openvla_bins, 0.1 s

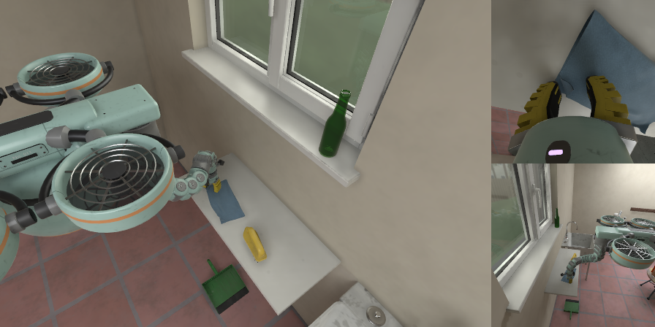R -169 115 1382, -1 70 71, 89 33 -31, 40. Camera 1961, 2 -70 -71

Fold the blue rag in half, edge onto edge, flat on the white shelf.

128 129 128 128 128 128 134
